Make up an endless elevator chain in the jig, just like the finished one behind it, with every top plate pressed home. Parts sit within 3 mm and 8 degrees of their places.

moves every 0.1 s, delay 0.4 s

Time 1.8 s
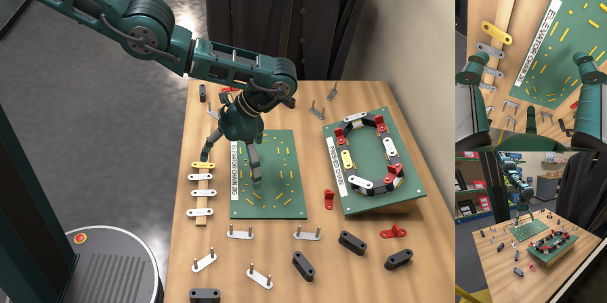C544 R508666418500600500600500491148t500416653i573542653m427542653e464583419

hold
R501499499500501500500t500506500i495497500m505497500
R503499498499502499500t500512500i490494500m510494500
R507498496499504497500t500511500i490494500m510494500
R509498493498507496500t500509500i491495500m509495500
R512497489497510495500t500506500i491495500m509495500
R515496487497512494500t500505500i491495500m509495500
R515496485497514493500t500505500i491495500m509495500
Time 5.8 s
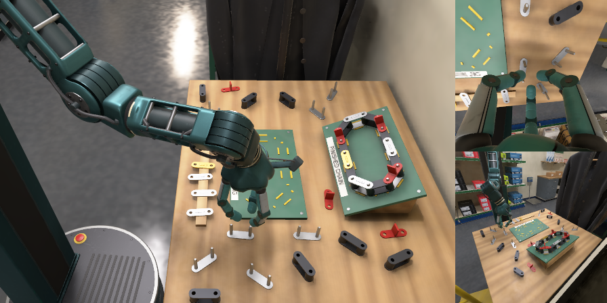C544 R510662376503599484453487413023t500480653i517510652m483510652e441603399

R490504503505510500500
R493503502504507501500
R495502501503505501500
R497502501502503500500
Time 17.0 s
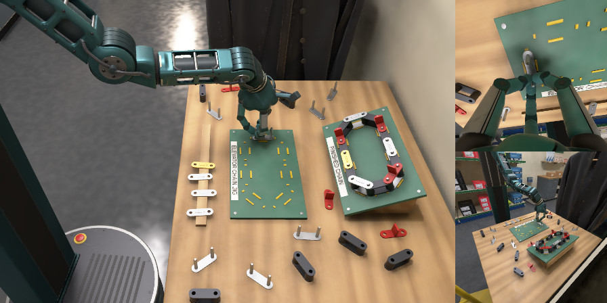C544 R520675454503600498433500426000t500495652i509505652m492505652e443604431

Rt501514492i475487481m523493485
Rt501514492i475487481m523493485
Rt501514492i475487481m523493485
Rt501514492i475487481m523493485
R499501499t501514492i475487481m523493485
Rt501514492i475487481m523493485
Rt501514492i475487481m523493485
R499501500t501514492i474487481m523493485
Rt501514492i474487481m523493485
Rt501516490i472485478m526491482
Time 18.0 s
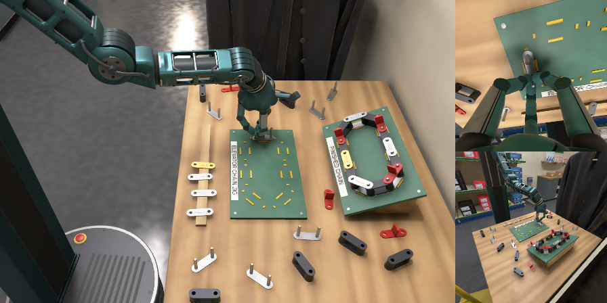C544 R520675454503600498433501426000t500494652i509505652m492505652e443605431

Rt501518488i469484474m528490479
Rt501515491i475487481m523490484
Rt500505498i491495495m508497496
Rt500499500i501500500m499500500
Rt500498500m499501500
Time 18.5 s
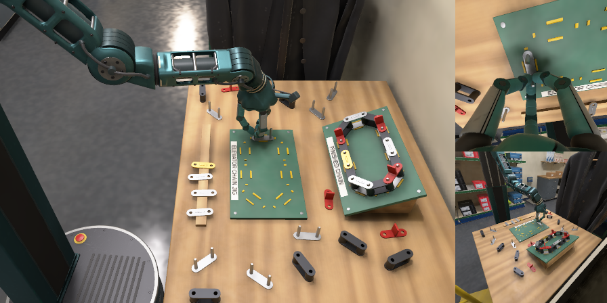C544 R520675454503600498433500426000t500495652i509505652m492505651e443605431

Rt500498500i501501500m499501500
Rt500498500i501501500m498501500
Rt500493500i504502500m495503500
Rt500487499i509505499m491505500
Rt500490500i507504500m494504501
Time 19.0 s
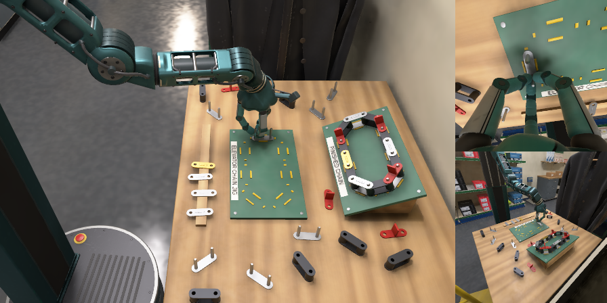C544 R520675454503600498433500425004t500493652i511506652m491505652e443605431

Ri503502500
hold
hold
hold
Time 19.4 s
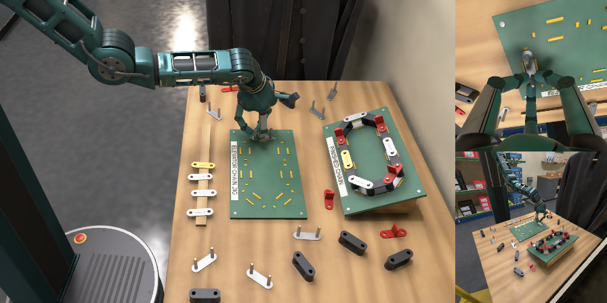C544 R520675454503600498433500426016t500485652i515509652m486508652e443605431

hold
R500497500
R500493500
R500487499
R500482500
R496479503500497501500
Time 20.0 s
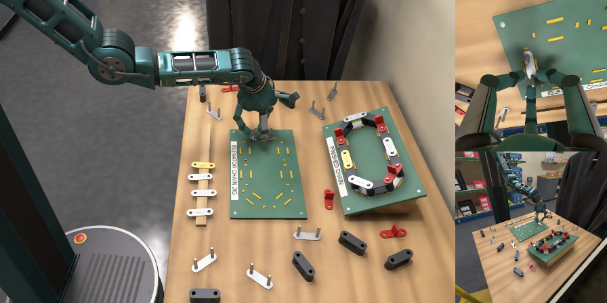C544 R520675454503600498433500426025t500479652i518510652m482510653e443605431

R491479507500494501500
R487485512500490500500
R485493514500486501500
R485497515500484501500
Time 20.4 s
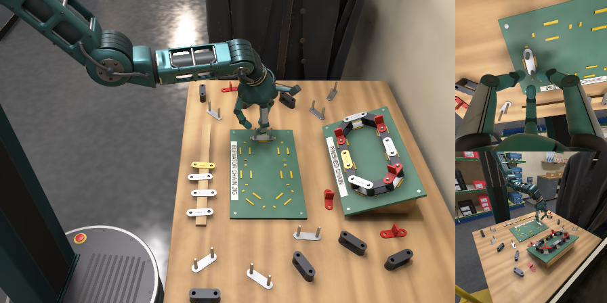C544 R520669454503600498434501425025t500479652i518510652m482510653e442606430

R486499514500485501500
R487500512500485501500
R488500510500484501500
R489500510500484501500
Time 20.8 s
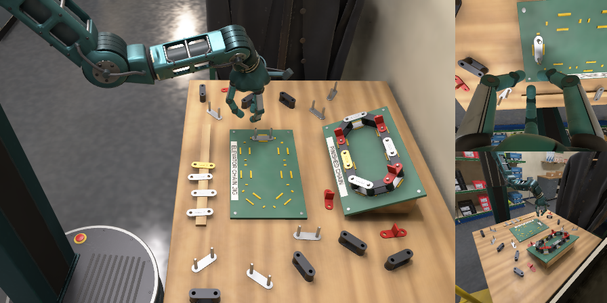C544 R514663459503600499447500415024t500479652i518510652m482510653e439607431

R490500510500485500500
R490500510500485500500
R489501510500485501500
R489500509500485501500
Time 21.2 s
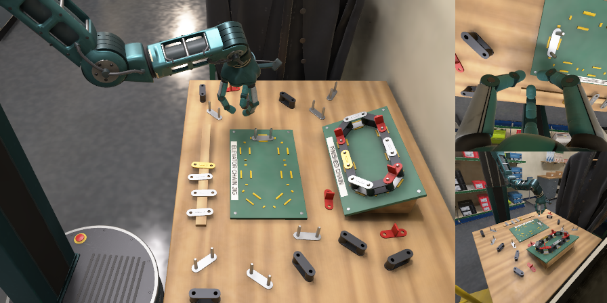C544 R509663464502600499465499406024t500479652i518510652m482510653e438608433

R490500509500484501500
R490500509500484501500
R490499510500485501500
R489499511500485501500
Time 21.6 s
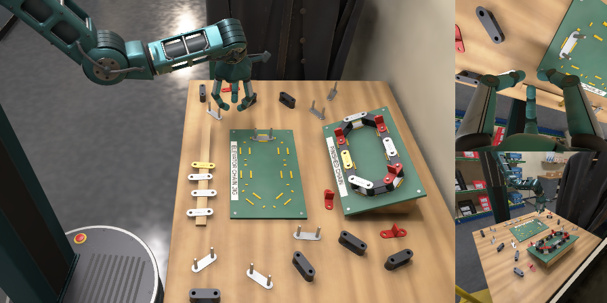C544 R504664469502600499490499400024t500479652i518510652m482510653e438607434

R489500511500485501500
R489501511500485501500
R489501511500485501500
R487501511500485501500
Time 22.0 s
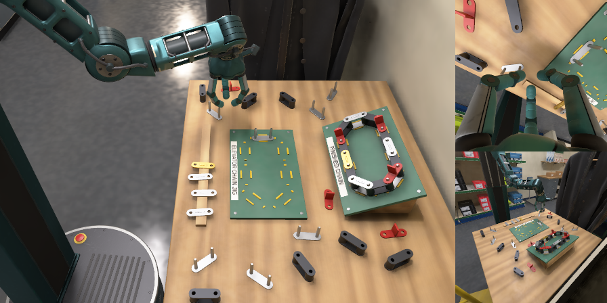C544 R500663473501600499514499401024t500479652i518510652m482510653e439607436

R486501512501485500500
R486502513500485500500
R486505514500486501500
R488511511500489501500
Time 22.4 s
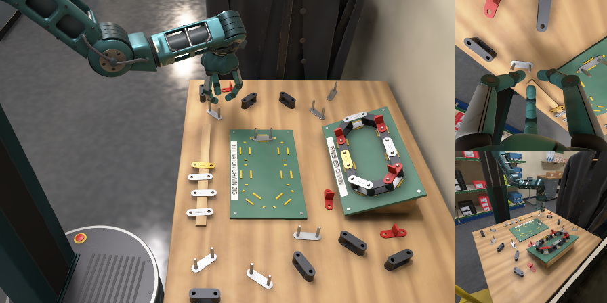C544 R496664478501600499533499406024t500479652i518510652m482510653e439606439

R492516508500493500500
R496518504500497500500
R498516501
R499513499
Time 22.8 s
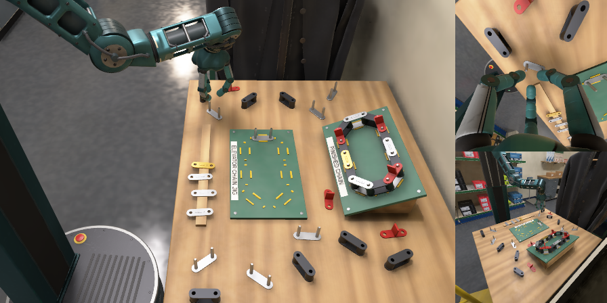C544 R489665484500600500555500416024t500479652i518510652m482510653e439605442

R500510499
R500508500
R500507500
R500505500
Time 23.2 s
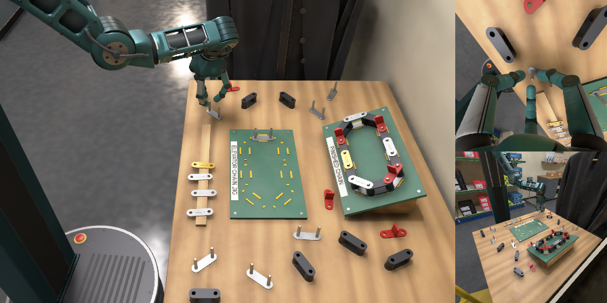C544 R488672486500600500559500419024t500479652i518510652m482510653e439605443

R500503500
R500502500
hold
hold
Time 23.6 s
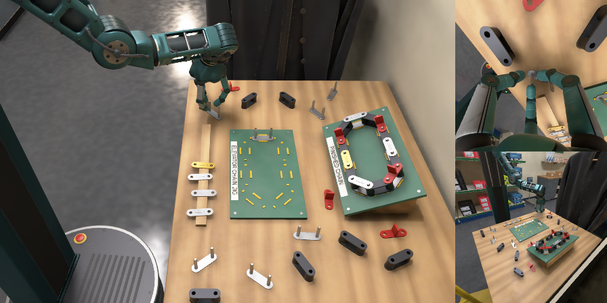C544 R487676485500600500558500419024t500479652i518510652m482510653e440604444

hold
Rt500504500i496498500m505497500
hold
Rt500504500i496498500m505497499
Rt500504500i496498500m505497499
Rt500504500i496498500m505497500
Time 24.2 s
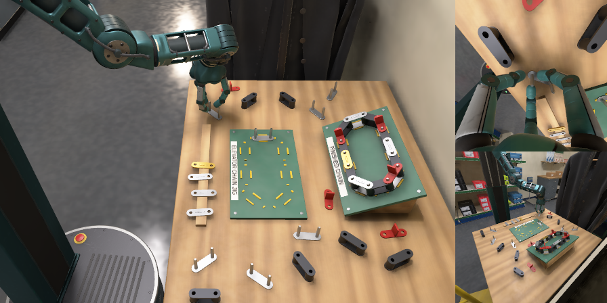C544 R488677485500600500558500419024t500479652i518510652m482510653e440604444

Rt500504500i496498500
Rt500504500i496498500m504498500
Rt500504500i496498500m505497500
Rt500505501i500500499m501500500
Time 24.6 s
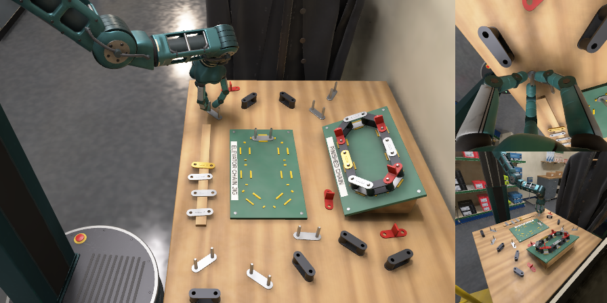C544 R488677485500600500558500419014t500484652i514508652m488507652e440604444

Rt500505500i501500499m500500499
Rt500505497i491495496m509495495
Rt500513491i479488487m522488486
Rt500520485i469482476m531483475
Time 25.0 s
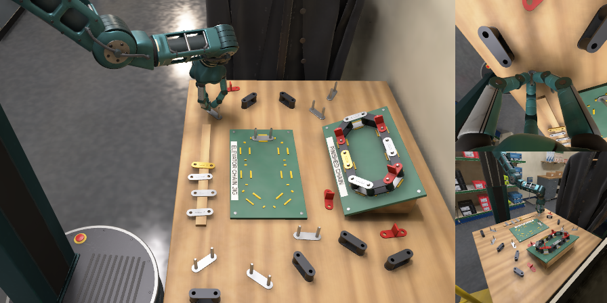C544 R488677485500600500558500419005t500490652i511506653m492505653e440604444

Rt500522485i468482474m531482473
Rm530483474
Rt500520486
Ri468482475
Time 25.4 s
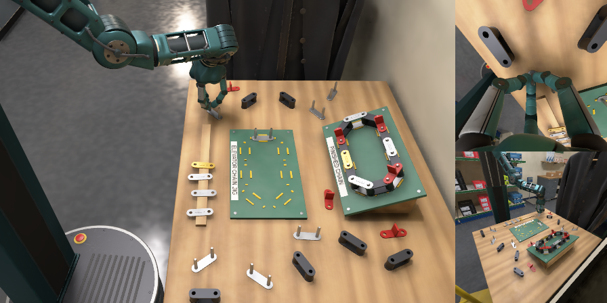C544 R487677485500600500558500419002t500493652i510506653m493504653e440604444

R500498500i468482475m530484475
R500496500i468482475m530484475
R501491499i468482475m530484475
R501485498t500519487i468482474m530484474
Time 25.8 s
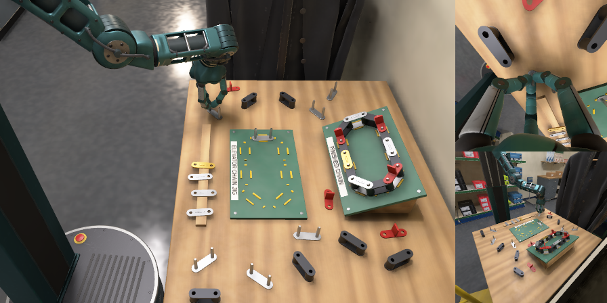C544 R487677485500600500558500419000t500494651i510506652m494503652e440604444

R505484492500502500500i468482474m530485474
R510486484500506500500i468482474m530485474
R515490477500510500500i468482474m530485475
R517496475500513500500i467483474m530485475
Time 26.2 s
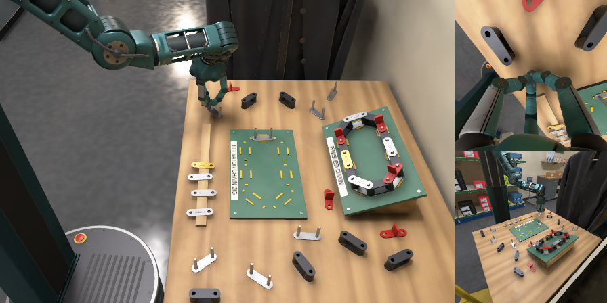C544 R488674485500600500558500419000t500494650i510506653m494503652e439604443

R517499475499515500500i467483474m531485475
R515500476499515500500i467483474m531486475
R514500477499515499500i467483474m531486475
R514500478500515499500i467483474m531486475
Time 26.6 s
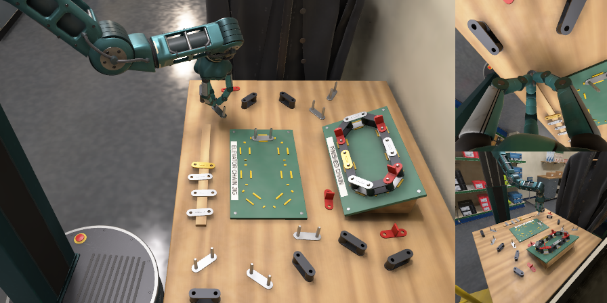C544 R492669478500600500549500413000t500494650i510506653m494503652e439605440

R515500478500515500500t501518488i467483474m531486475
R516501478499515500500t501518488i467483473m531486475
R516501477499514499500t501518488i467483473m531487475
R515500476499514499500t501518488i467483473m531487475
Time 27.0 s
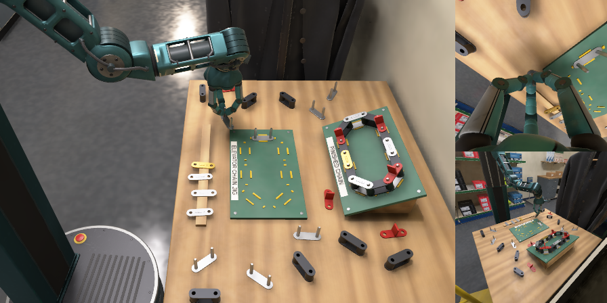C544 R499669467500600499529499404000t500494650i510506653m494503652e440606435

R515500477500513499500t501518488i467483473m531487475
R514500479500511499500t501518488i467483473m531487475
R512502481499508500500t501518488i467483473m531487475
R509504486499505500500t501518488i466483473m531487475
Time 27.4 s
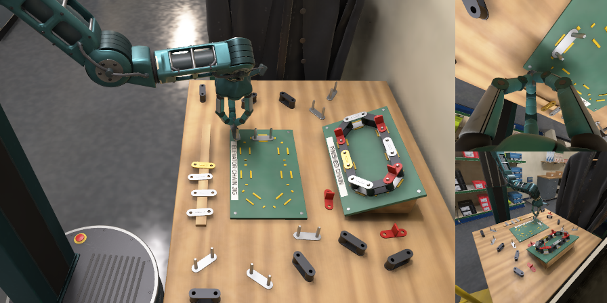C544 R504669459500600499510499400000t500494650i510506653m494503652e441606430

R506506491500503499500t501518488i466483473m532488475
R503508496500502499500t501518488i466483472m532488475
R501507498t501518488i466483472m532488475
R500506499t501518488i466483472m532488475
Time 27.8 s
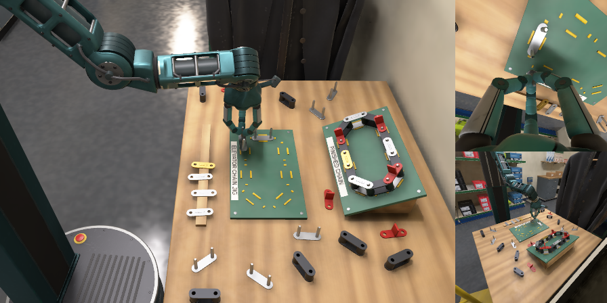C544 R510670449500600498492498400000t500494650i510506653m494503652e443605427

Rt501517488i466483472m532488475
R500502500t501517489i466483472m532488475
Rt501517489i466483472m532488475
Rt501517489i466483472m532488475
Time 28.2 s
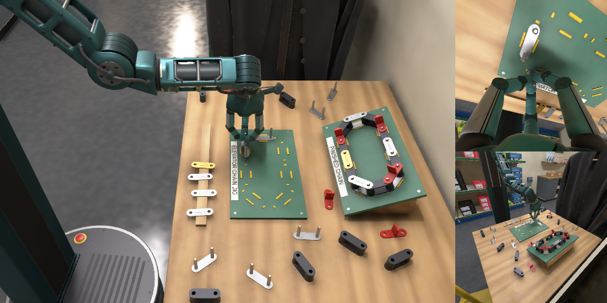C544 R512673447501600498490498401000t500494650i510506653m494503652e444604426

Rt501517489i466483472m532488475
R500499500t501517489i466483472m532488475
Rt501517489i466483472m532489475
Rt501517489i466483471m532489475
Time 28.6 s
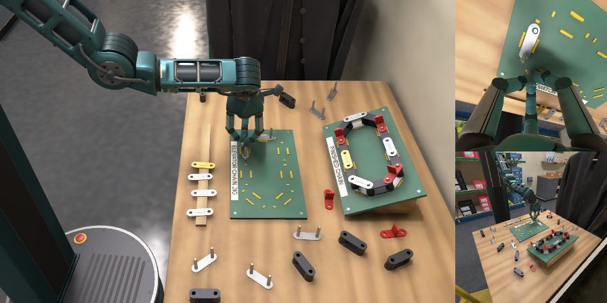C544 R512674447501600498490498401000t500494650i510506652m494503652e445604425

Rt501517489i466483471m532489475
R500500500499500501500t501517489i466483471m532489475
R500501501498500500500t501517489i466483471m532489475
R501501501497500500500t501516490i466483472m532489476
R500502501496500500500t501516490i466483472m532489476
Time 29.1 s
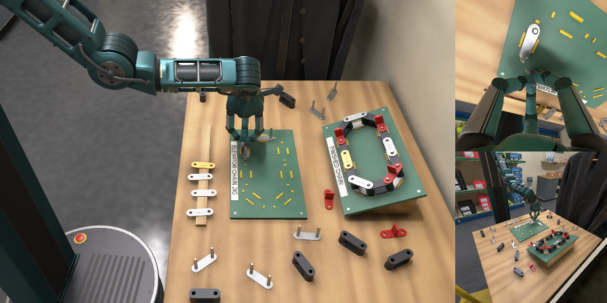C544 R512674447501600498490498401000t500494650i510506652m494503652e445604425

R500501501496500500500t501516489i466483471m532489475
R500502502497501500500t501516489i466483471m532489475
R500501501497501500500t501516490i466483471m532489475
R500501501497500500500t501516490i466483471m532490475
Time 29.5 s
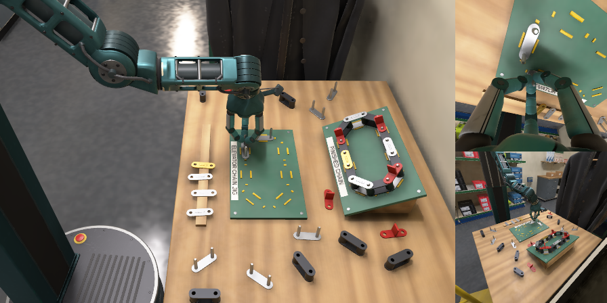C544 R512674447500600494490495401000t500494650i510506652m494503652e445604426

Rt501516490i466483471m532490475
R500501500499500499500t501516490i466483471m532490475
R500501500t501516490i465483471m532490475
R500500501500500500500t501516490i465483471m532490475
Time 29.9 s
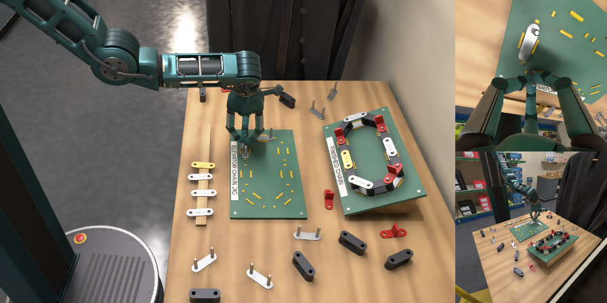C544 R512675447500599489489490401000t500494650i510506652m494503652e445603428

Rt501516491i465483471m532490476
R500500500t501516491i465483471m532490476
Rt501516490i465483471m532490476
Rt501508496i480491488m517494490
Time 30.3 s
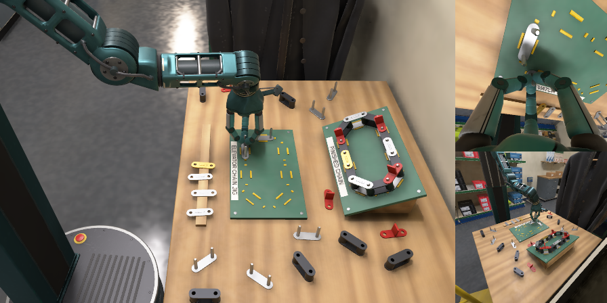C544 R512675447501599488489488401000t500494650i510506652m494503652e445603428

Rt500500499i499500500m501500500
Rt500499500i501500500m499500500
Rt500498499i501501499m499501499
Rt500498500i501500499m499501499
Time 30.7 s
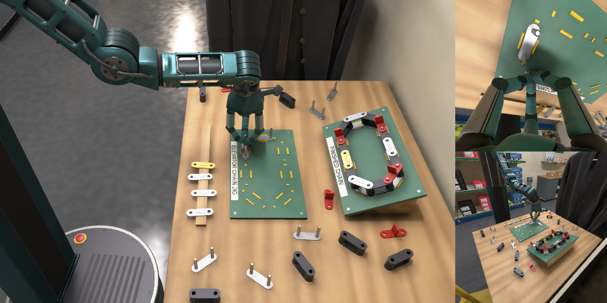C544 R512675447501599488489488401000t500494651i510506652m494503652e445603428

Rt500498499i501501499m498501499
Rt500492501i506504500m491505500
Rt500492501
Rt500493501i504502500
Rt500497501i500500501
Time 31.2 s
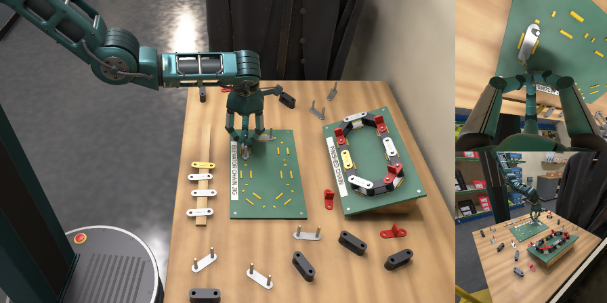C544 R512675447501599488489488401006t500491651i513507653m492505652e445603428

Rt500498501i499499500
hold
hold
R500496501
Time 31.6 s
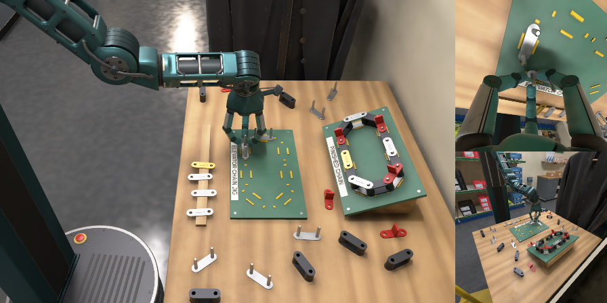C544 R512675447501599488489488401021t500483652i518510652m484509652e445603428

R500492501
R500487501
R499482499
R498478493500502500500
R497477484500504500500
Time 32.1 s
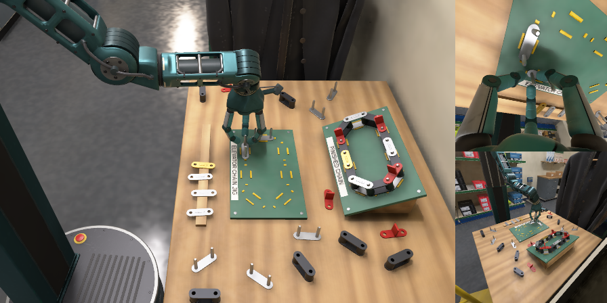C544 R512674448501599488489488401022t500481653i517510653m483510652e445603428

R495484472501509500500
R493493462501513500500
R492499460501515500500
R493500463501515499500
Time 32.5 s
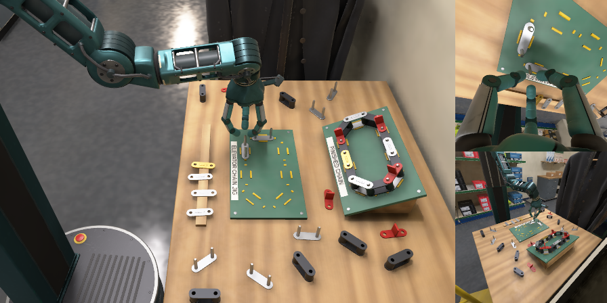C544 R512667447501599488488488401022t500481653i517510652m483510652e443605428

R494500467501515499500
R495500469501515500500
R495500470500516500500
R495500470500516499500
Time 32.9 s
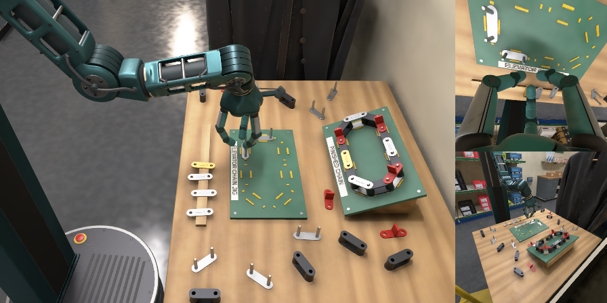C544 R508663430500600490469491405022t500481653i517510652m483510652e438609421

R494500471501516499500
R494500472501516499500
R494499472501515499500
R493500473501515499500
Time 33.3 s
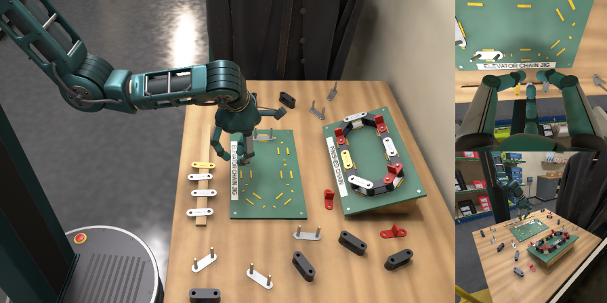C544 R505663417498600492448492415022t500481653i517510652m483510652e433611416

R494500473501516499500
R495501472500516499500
R494501472501515499500
R494501472501515500500
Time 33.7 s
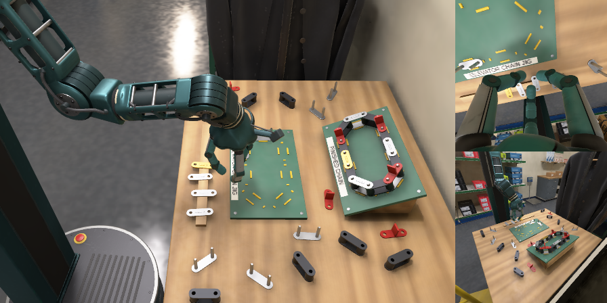C544 R502663405498600495430495429022t500481653i517510652m483510652e428613413

R494500471501516500500
R494500469501516499500
R494500467501515499500
R494500466500515499500
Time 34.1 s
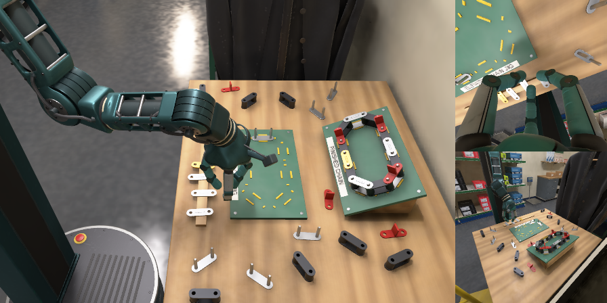C544 R499663393499600497415497447022t500481653i517510652m483510652e425614410

R493501463500515499500
R492504463501513499500
R494510470500509500500
R496516480500505500500
